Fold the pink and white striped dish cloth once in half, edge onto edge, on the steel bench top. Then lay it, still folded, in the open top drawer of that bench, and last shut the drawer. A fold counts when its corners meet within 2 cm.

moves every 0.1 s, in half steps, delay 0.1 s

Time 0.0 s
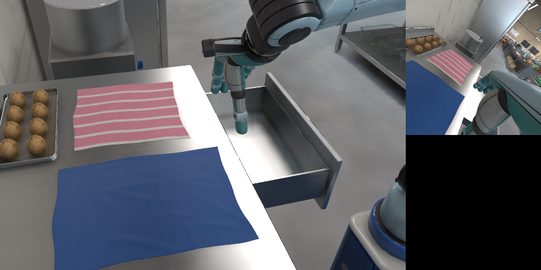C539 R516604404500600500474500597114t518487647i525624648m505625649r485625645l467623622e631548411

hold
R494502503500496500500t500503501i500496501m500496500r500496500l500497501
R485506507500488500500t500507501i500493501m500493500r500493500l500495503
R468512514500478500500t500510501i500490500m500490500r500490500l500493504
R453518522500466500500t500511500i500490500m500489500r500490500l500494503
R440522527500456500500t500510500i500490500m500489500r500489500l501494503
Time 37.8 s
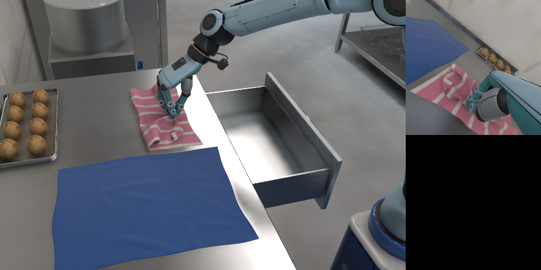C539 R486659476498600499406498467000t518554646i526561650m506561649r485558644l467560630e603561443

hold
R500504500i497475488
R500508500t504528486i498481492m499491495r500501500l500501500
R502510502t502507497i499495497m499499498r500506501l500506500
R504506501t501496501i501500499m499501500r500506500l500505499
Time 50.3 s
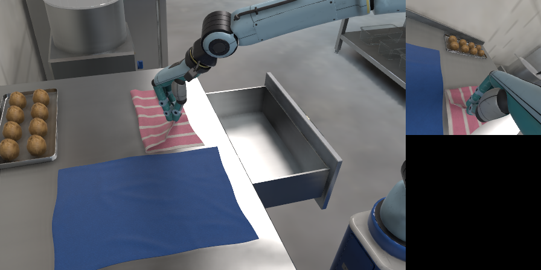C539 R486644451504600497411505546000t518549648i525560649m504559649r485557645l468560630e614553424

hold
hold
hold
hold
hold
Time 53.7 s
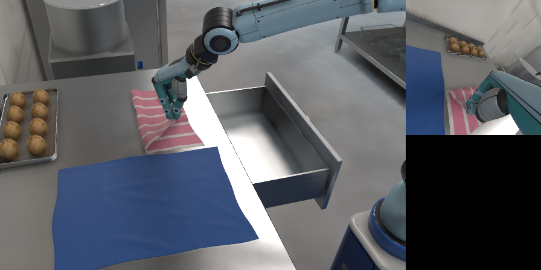C539 R486642450504600497411505546000t518549648i525560649m504559650r485557645l468560630e616552423

R520514499505502507500
R536524498508504513500
R544532498509504519500
R550538497512504520500
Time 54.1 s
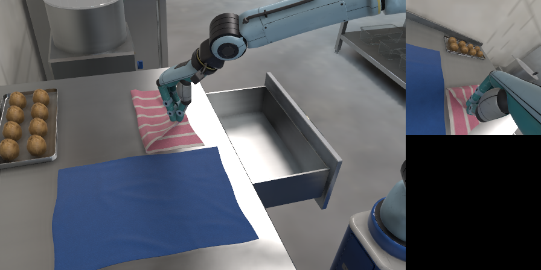C539 R489644450500600500412500547000t518549648i525560649m504559650r485557645l468560630e618552423

R550542495512504522500
R546546494512504520500
R541546493510504521500
R533546492509502519500e535516492
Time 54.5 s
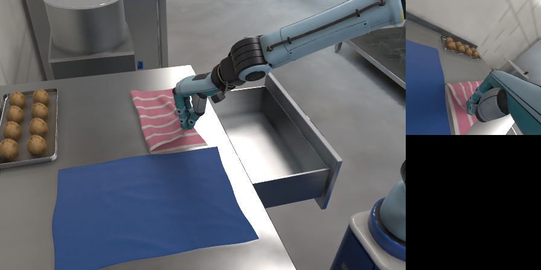C539 R496650450489599507414487549000t518549648i525560649m504559650r485557645l468560630e627552421

R527544493509502517500
R521540494506500513500
R515532495506500511500
R510522498
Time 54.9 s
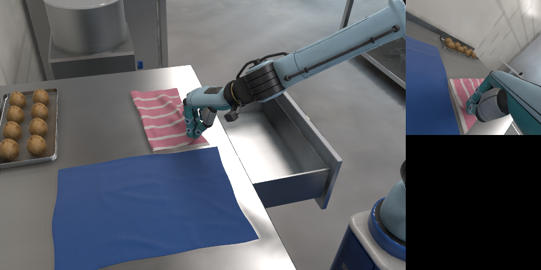C539 R500657449481597511416478549000t518549648i525560649m504559650r485557645l468560630e633555419

hold
hold
hold
hold
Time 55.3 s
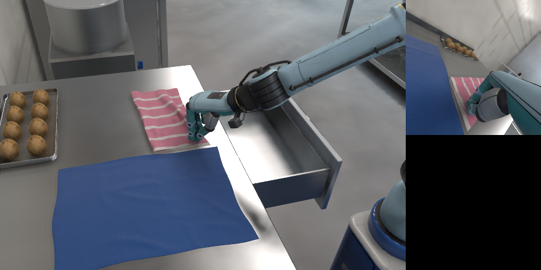C539 R501659449479597513416475549000t518549648i525560649m503559650r485557645l468560630e634557419

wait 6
Rt506543476
R504500497t505538480i498478489m502489494r500502500l499501500
R506500497t503524490i499487494m502494496r500503500l499502500
R507500495t501503498i500501499m501503499r500507500l500506500
R509500494t500499500i500503500r500504500l500504500
R509498494t500495501i500505500m501504499r500505500l500506500
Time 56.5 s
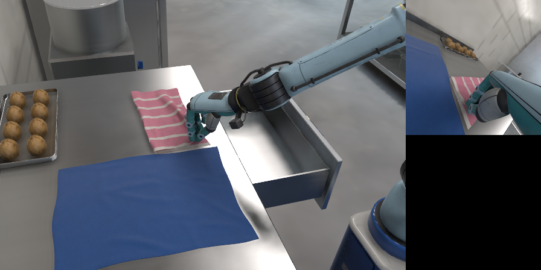C539 R501659449479597513416475549000t518550647i526562649m504562650r485562645l467563630e635557419

R509498494t500496501i500502500l500503500
Rt500493501i500505500m501506500r500505500l500506500
R506500497t500493500i499507500m500507500r500507500l500507500
Rt500491500i500510500m500509500r500510500l500508500
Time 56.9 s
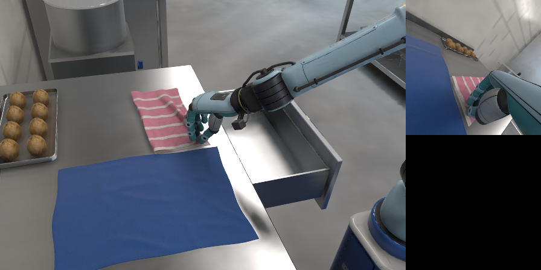C539 R502659448478597513416475549005t518544648i525566649m505567649r485567645l467569630e636557419

Rt500491499i500510500m499509500r500510500l501509500
Rt500493500i500507500r500507500l500507500
hold
hold
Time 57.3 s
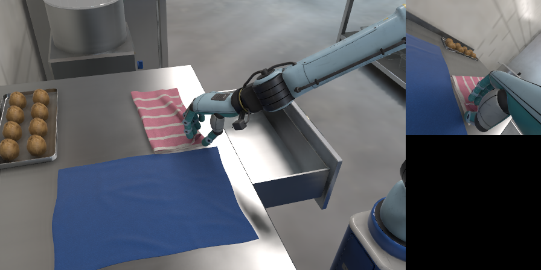C539 R503659448479597513416475549025t518534648i525577649m504577649r485578645l467580630e637557419

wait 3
R506498497494500491500
R511498496489500482500
R515500493485500470500
R519504491480500465500
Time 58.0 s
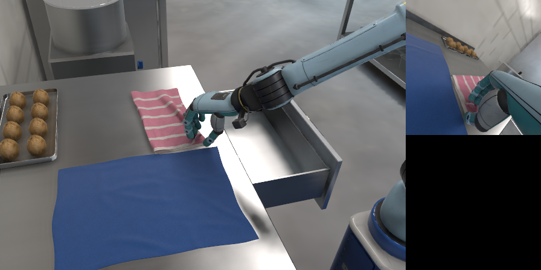C539 R504659447482598511416479549026t518533648i525577649m504578649r485578645l467580630e636555419

R520506486479500463500
R522506484480500465500
R524502484485500472500
R522492484488500480500t500499500i500501500m500501500r500501500l500501500
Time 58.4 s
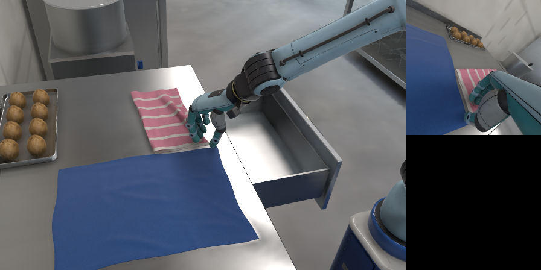C539 R507660445499600501414499551026t518533648i525577649m504578649r485578645l467580630e631550420

R516478489t500496500i500505500m500505500r500505500l500505500
R507468495497506494500t500492500i500508500m500508500r500508500l500508500
R489464508500518500500t500490500i500510500m500510500r500510500l500510500
R469466520503530504500t500492500i500508500r500508500l500508500
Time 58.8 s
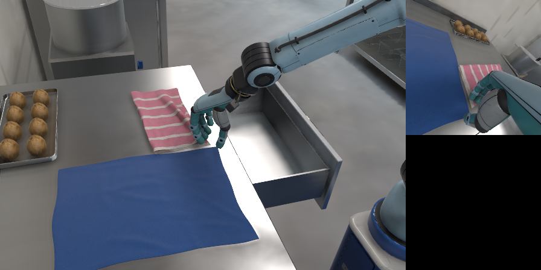C539 R511658443508600496414509551034t517530648i525582649m504582649r485583645l467585630e631549420

R455470530505540505500
R447472534507544507500
R445472536507546507500
R447474534507546507500
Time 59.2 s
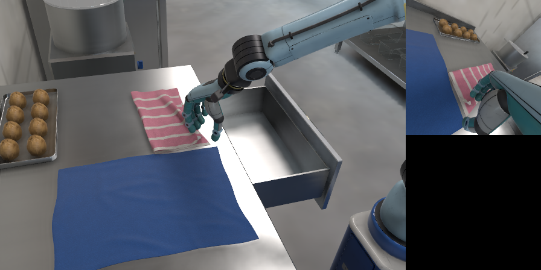C539 R505652447505600496425506566049t517522648i525590649m504589649r485590645l467593630e627550420

R456478528507538507500
R465484522507530505500
R480490514505518503500
hold
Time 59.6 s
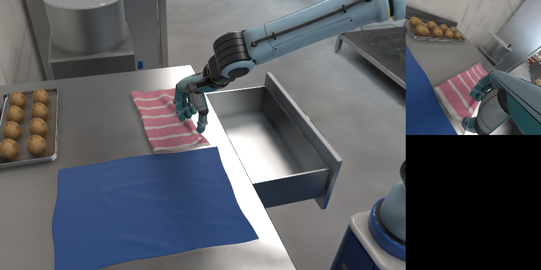C539 R498649452501600499441501581050t517522648i525590649m504589649r485591645l467593630e620551420

hold
hold
hold
R498502500500490500500t501506500i500497500m500497500r500497500l500498500
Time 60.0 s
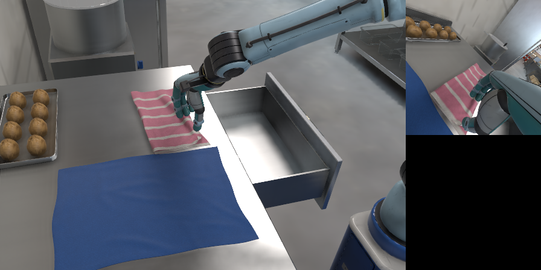C539 R496648453500600500444500583050t517522648i525590649m504589649r485591645l467593630e618552420

R496506499500482500500t501509500i500493500m500493500r500493500l500495500
R494512501500468500500t500512500i500490500m500490500r500490500l500491500
R492516501500460500500t500511500i500489500m500489500r500489500l500490500
R492520501498454498500t500504500i500489500m500490500r500489500l500489500
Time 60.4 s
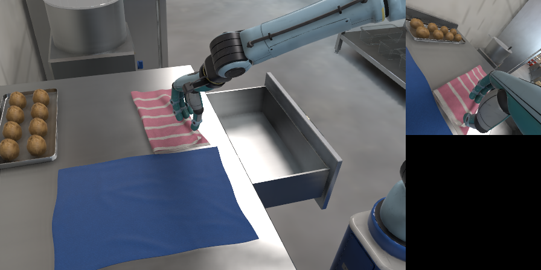C539 R496649453501600500436500577031t518532648i525582649m504581649r485582645l467586630e618552421

R490520502498450498500t500504500i500495500m500495500r500495500l500495500
R490520502498450498500t500501500m500499500r500496500l501494500
R492522501498450500500t501510498i500497499m500499500
R492522501498458500500t500501500i500498500l500498500
